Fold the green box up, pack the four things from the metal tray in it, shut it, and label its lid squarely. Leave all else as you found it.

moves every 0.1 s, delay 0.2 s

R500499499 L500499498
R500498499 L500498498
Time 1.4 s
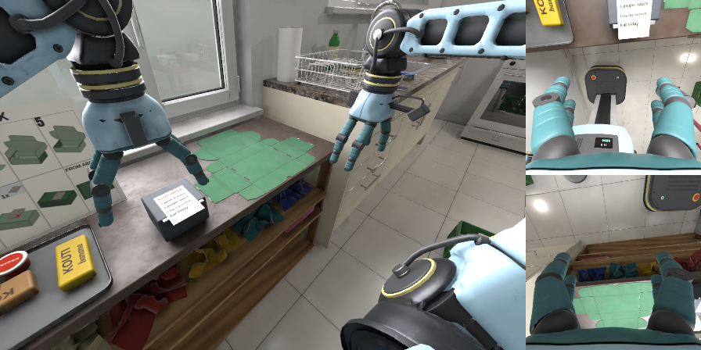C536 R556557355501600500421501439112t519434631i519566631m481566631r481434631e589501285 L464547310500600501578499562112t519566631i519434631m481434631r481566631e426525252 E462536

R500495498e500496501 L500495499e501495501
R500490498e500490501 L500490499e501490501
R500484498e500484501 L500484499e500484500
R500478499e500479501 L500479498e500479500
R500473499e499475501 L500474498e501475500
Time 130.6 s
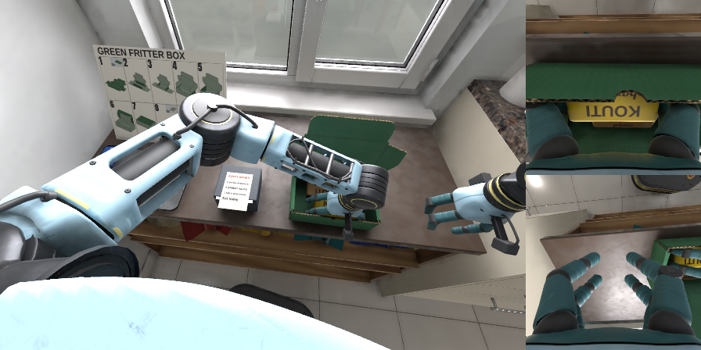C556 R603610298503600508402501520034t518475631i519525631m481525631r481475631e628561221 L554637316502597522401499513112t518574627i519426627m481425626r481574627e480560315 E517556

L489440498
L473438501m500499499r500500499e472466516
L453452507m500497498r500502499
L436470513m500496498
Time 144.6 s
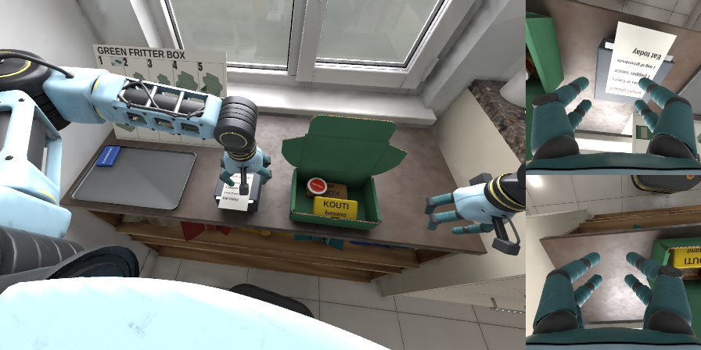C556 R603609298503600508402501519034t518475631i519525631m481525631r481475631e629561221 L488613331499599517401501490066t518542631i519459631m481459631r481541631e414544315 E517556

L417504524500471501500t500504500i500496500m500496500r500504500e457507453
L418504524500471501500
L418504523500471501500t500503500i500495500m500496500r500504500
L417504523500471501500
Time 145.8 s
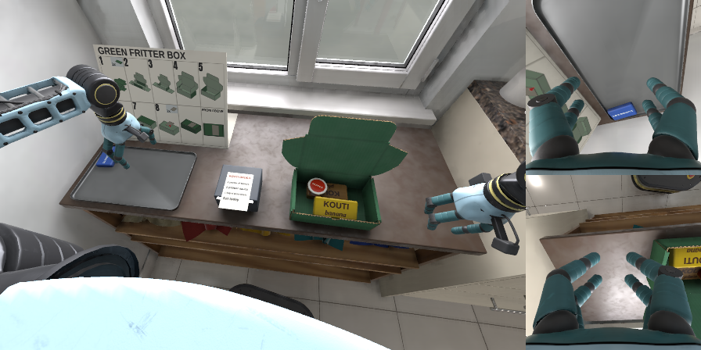C556 R604610298503600508402501520034t518475631i519525631m481525631r481475631e629561221 L400618356486599505461499408090t518554631i519447631m481447631r481554631e385549282 E517556

Re500502501 L422503524501473502500e516498531
L445501516501481502500
L471498508
L490498502
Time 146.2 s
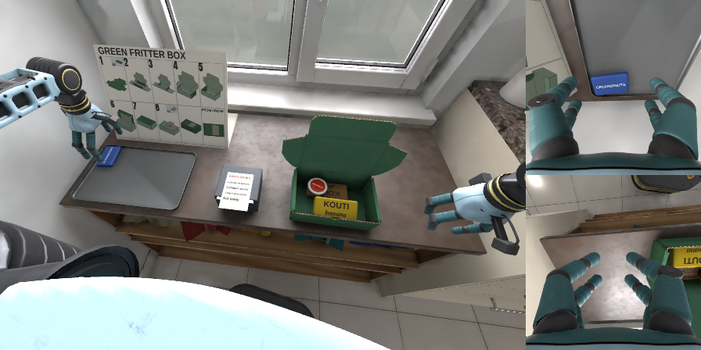C556 R604610298503600508402501520034t518475631i519525631m481525631r481475631e629561221 L373619364485599499493498400096t518557631i519444631m481444631r481557631e389548290 E517556

hold
hold
hold
hold
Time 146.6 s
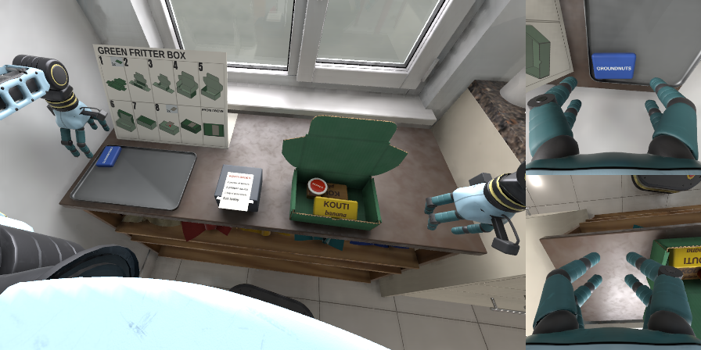C556 R604609298503600508402501520034t518475631i519525631m481525631r481475631e629561221 L368619366484599500498499400097t518557631i519444631m481443631r481557631e390548291 E517556

hold
hold
L501499499
hold
L501499499
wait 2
L503512500500499492500
L506526501500498486500
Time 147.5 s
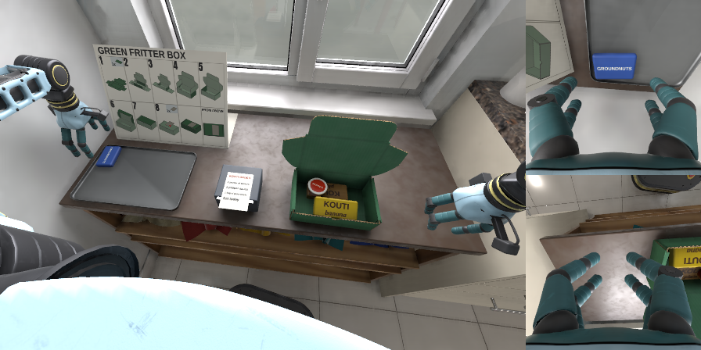C556 R604609298503600508402501520034t518475631i519525631m481525631r481475631e629561221 L368619366483599500498499400097t518557631i519444631m481443631r481557631e390548291 E517556

L506534502500498485500
L505533501500499489500
L502527500
L501520498501500497500
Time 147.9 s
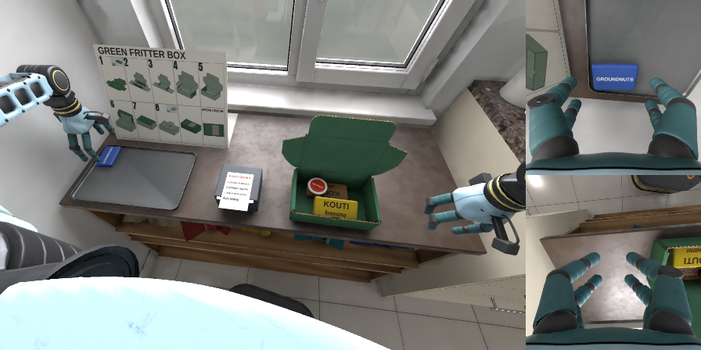C556 R604609298503600508402501520034t518475631i519525631m481525631r481475631e629561221 L370628366497600499500499400097t518557631i519444631m481443631r481557631e393551296 E517556

L500513495
L501507492
L501503489
L500500487
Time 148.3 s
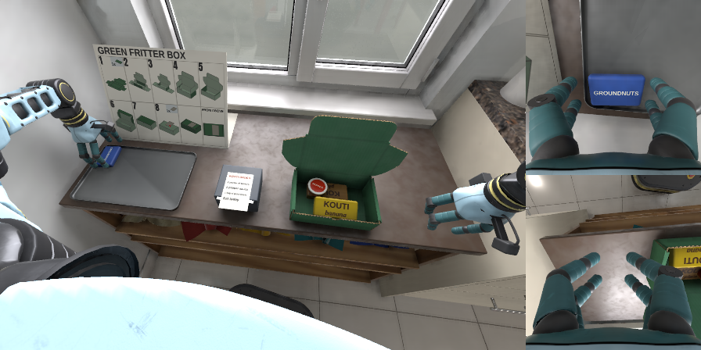C556 R604609298503600508402501520034t518475631i519525631m481525631r481475631e629561221 L370635366501600499500499400097t518557631i519444631m481443631r481557631e394553297 E517556

L500499486
L500499486
L501500487500500503500
L501502489499500507500
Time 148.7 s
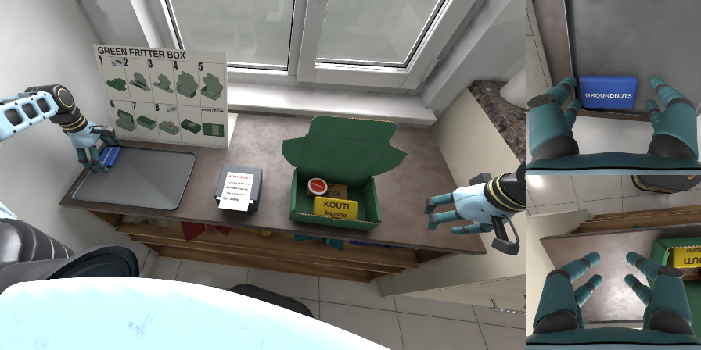C556 R604609298503600508402501520034t518475631i519525631m481525631r481475631e629561221 L371636362501600500500500400097t518557631i519444631m481443631r481557631e390552292 E517556

L502505493499500512500
L502507497500500515500
L502505499501500512500
Lt500495500i500506500m500505500r500496500
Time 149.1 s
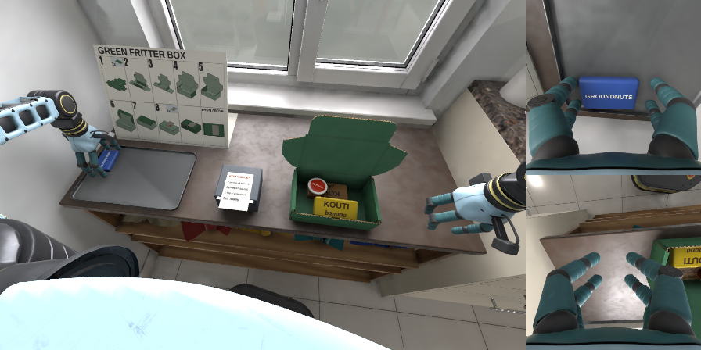C556 R604609298503600508402501520034t518475631i519525631m481525631r481475631e629561221 L371637359491600499500499400097t518557631i519444631m481443631r481557631e389551290 E517556

L501500500
L500500502t500489500i500511500m500511500r500491499
L500500504t500487500i500511500m500512500r500489499
L500500504500500500500i500506500m500505500r500489499
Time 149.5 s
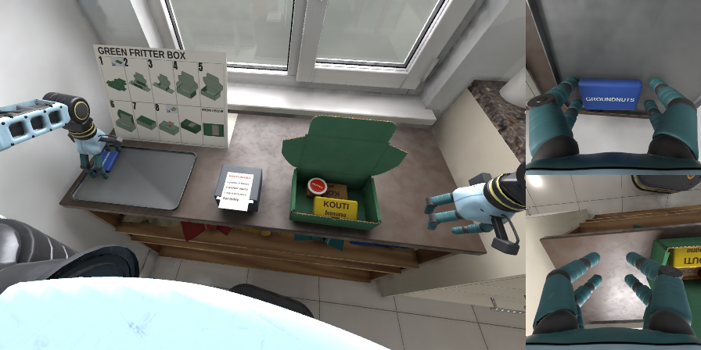C556 R604610299503600508402501520034t518475631i519525631m481525631r481475631e629561221 L371638359483599499500499400090t518554631i519448631m481447631r481554631e389552290 E517556

Lt500498500r500499500
L500500501t500494501i500511501m500511501r500492501
L500496500t500489501i500521500m500521500r500484501
L501491500t500485500i500525499m500525499r500478500
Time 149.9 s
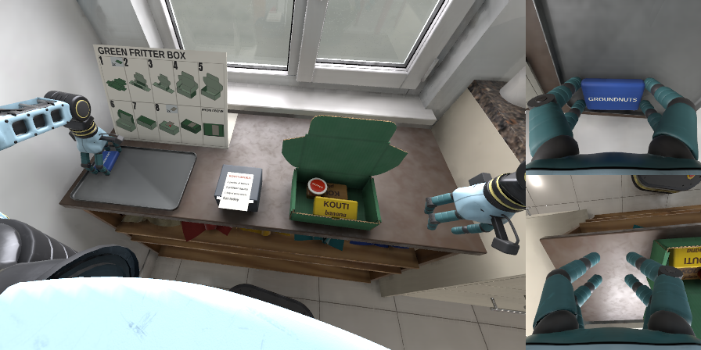C556 R604610298503600508402501520034t518475631i519525631m481525631r481475631e629561221 L371637360483599499500499400081t518548630i519451630m481450631r481549631e389552291 E517556

L501480500m500523499r500478500
L500472499
L500476499
hold
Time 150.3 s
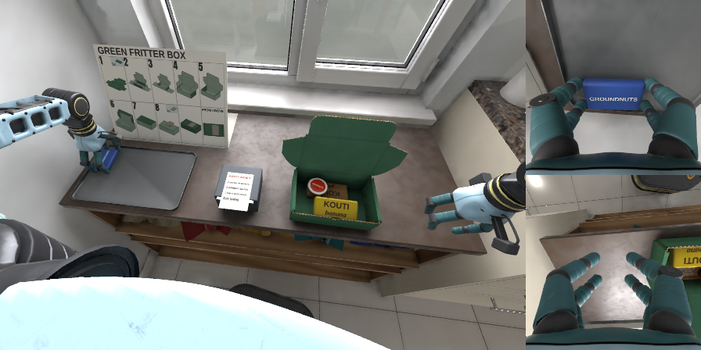C556 R604609298503600508402501520034t518475631i519525631m481525631r481475631e629561221 L371634360483599499500499400078t518548631i519453631m481453631r481548631e388551288 E517556

hold
hold
hold
hold
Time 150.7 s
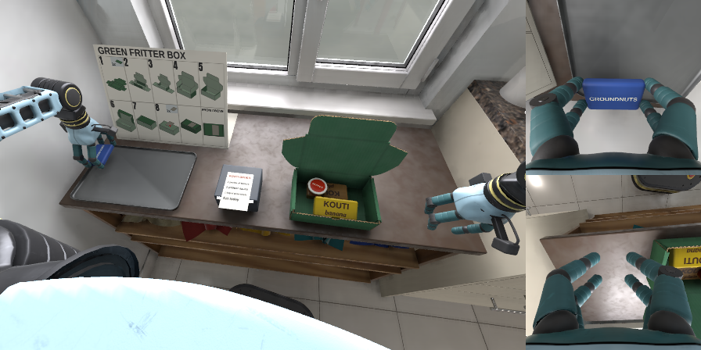C556 R604609298503600508402501520034t518475631i519525631m481525631r481475631e629561221 L371629360483599499500499400078t518548631i519453631m481453631r481548631e388550288 E517556

L518478494500508500500
L537461488500516500500
L557460483500522500500
L569473479500524500500
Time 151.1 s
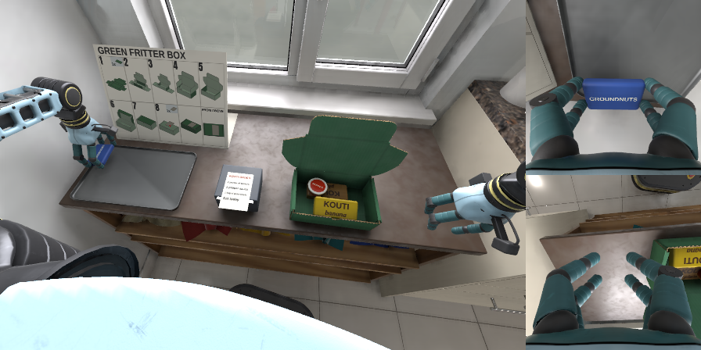C556 R604609298503600508402501520034t518475631i519525631m481525631r481475631e629561221 L374626360484599500495499400078t518548631i519453631m481453631r481548631e386549284 E517556

L576486479500524500500
L579493479499524500500
L579496478499524499500
L580497477499524499500
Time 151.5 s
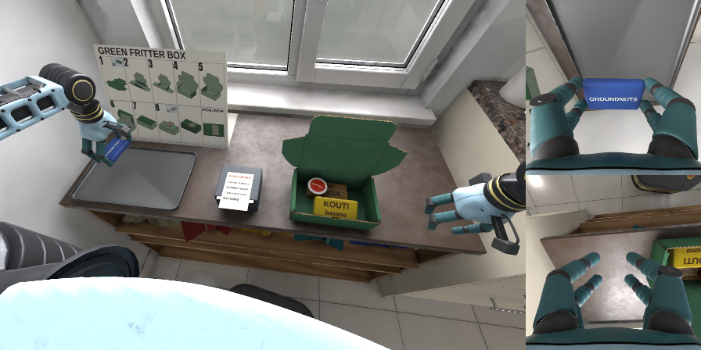C556 R604609299503600508402501520034t518475631i519525631m481525631r481475631e629561221 L394617355483598505471500404078t518548631i519453631m481453631r481548631e384549279 E517556

L581497476499524499500
L582498476499524499500
Re500500501 L582498476499524499500e517496534
L583497477499525499500
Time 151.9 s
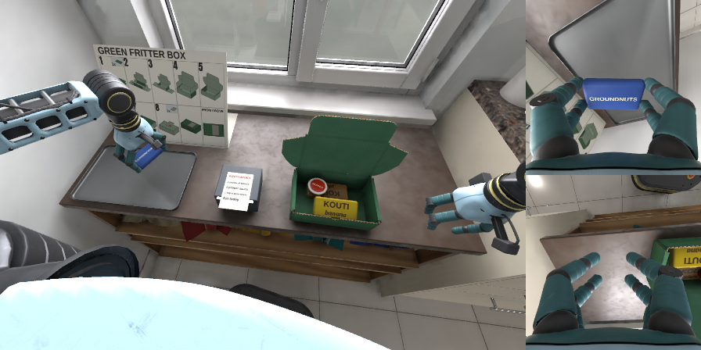C556 R604609298503600508402501520034t518475631i519525631m481525631r481475631e629561221 L424616347485598509443499418078t518548631i519453631m481453631r481548631e386549284 E517556

L582497477500525499500
L581498476500524499500
L581498476500524499500
L581498476499524499500e551496548
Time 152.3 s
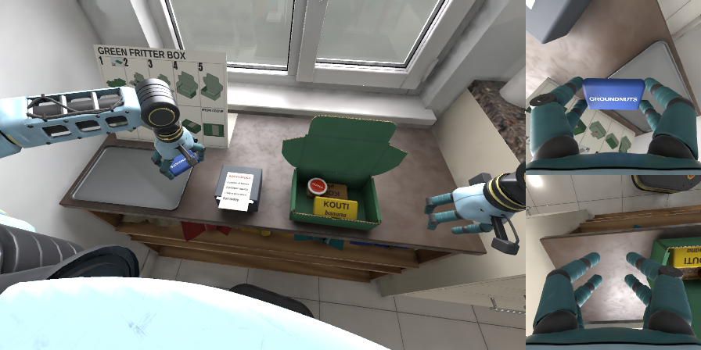C556 R604610298503600508402501520034t518475631i519525631m481525631r481475631e629561221 L453615340488598513421499438078t518548631i519453631m481453631r481548631e395547299 E517556

L581498476499524499500e559495546
L581498475499524499500e563496541
L580498476500524499500e567497535
L580497476500525499500e571500528
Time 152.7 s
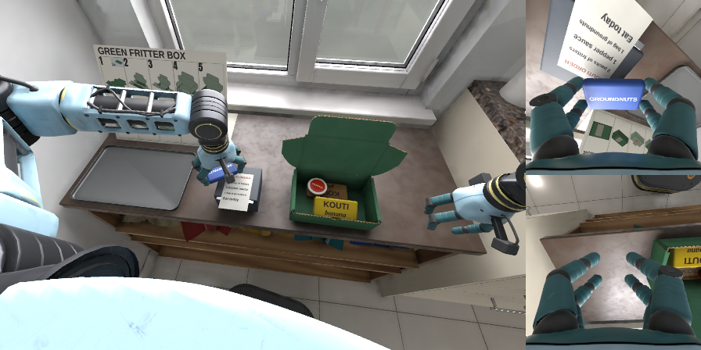C556 R604610298503600508402501520034t518475631i519525631m481525631r481475631e629561221 L477615334491598515409498459078t518548631i519453631m481453631r481548631e408546311 E517556

Re500498500 L580497476500525499500e573500521
L579498475500524499500e574503514
L576498477500521498500e571503507
L572499479500517498500e566505501
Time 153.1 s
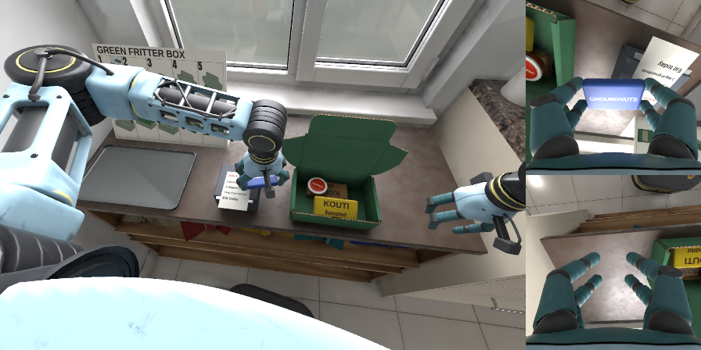C556 R603609298503600508402501520034t518475631i519525631m481525631r481475631e629561221 L505613327496598517401498487078t518548631i519453631m481453631r481548631e432545322 E517556

L567501482500513498500e563504495
L562503485500509499500
L559504487
L556504488500503498500
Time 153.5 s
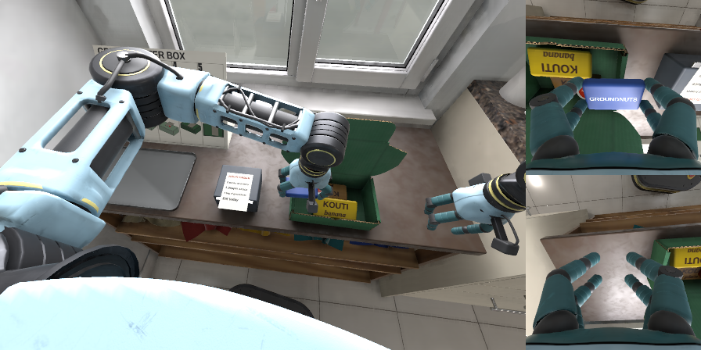C556 R603610298503600508402501520034t518475631i519525631m481525631r481475631e628561221 L530614320499599517400498508078t518548631i519453631m481453631r481548631e456547324 E517556

L554505489
L550505490
L535503492
hold
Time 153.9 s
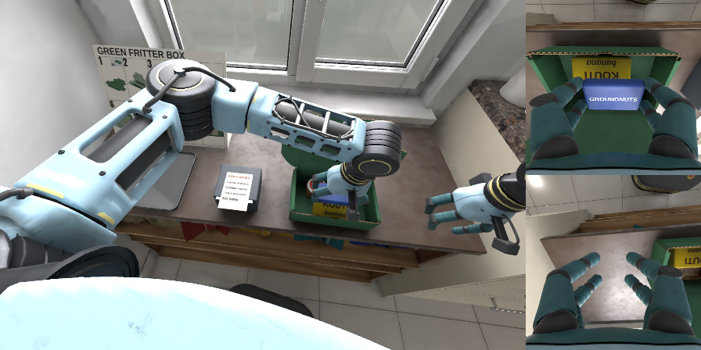C556 R603610298503600508402501520034t518475631i519525631m481525631r481475631e628561221 L550616317500599516401498513078t518548631i519453631m481453631r481548631e475549319 E517556

hold
hold
hold
hold
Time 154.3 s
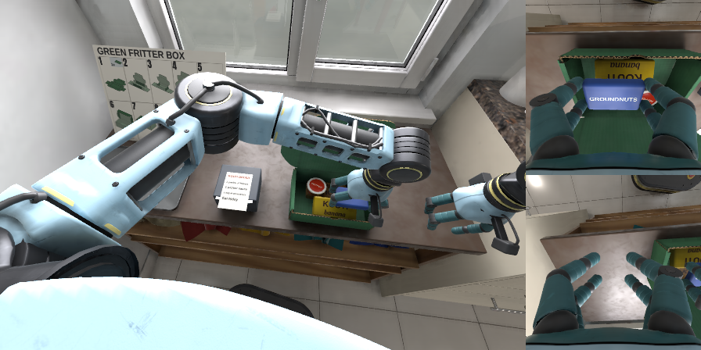C556 R603610298503600508402501520034t518475631i519525631m481525631r481475631e628561221 L559616315501599517401499513078t518548631i519453631m481453631r481548631e482551315 E517556

L500514501
L500528503e503511497
L499535504
L499532502
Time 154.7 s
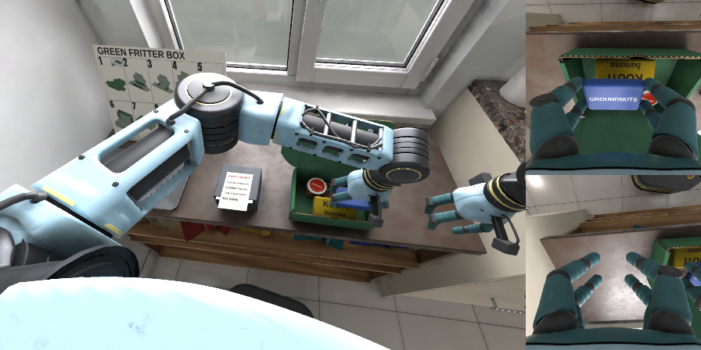C556 R603610298503600508402501520034t518475631i519525631m481525631r481475631e628561221 L559619315502599517401499513078t518548631i519453631m481453631r481548631e483553315 E517556

L499524500
L499518499t500489501i500517500m500517500r500484500
Lt500496500i500506500m500506500r500495500
Lt500501500i500499500m500499500r500501500
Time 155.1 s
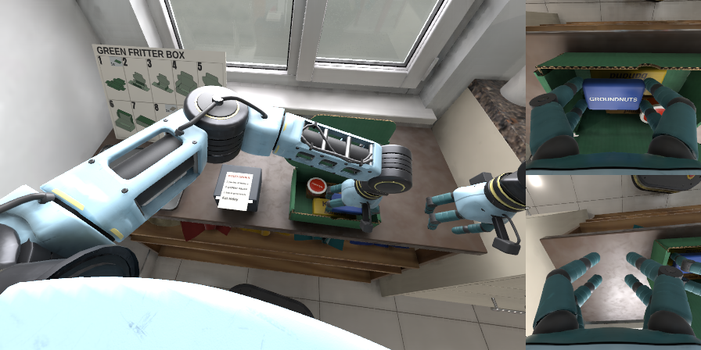C556 R603609298503600508402501520034t518475631i519525631m481525631r481475631e628561221 L559629316501599517401499513078t518548631i519453631m481453631r481548631e484557313 E517556

Lt500502500i500498500m500498500r500502500
L498500499t500501500r500501500
Lt500502500i500498500m500498500r500502500
Lt500508500i500492500m500492500r500508500
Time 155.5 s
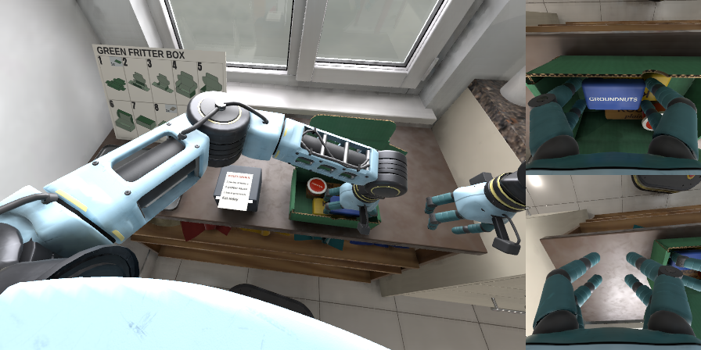C556 R603609298503600508402501520034t518475631i519525631m481525631r481475631e628561221 L559631316502599517401499513084t518550631i519450631m481450631r481550631e484557313 E517556

Li500492500
Lt500505500i500494500m500495500r500505500
L499499500i500498500r500501500
Lt500499500
hold
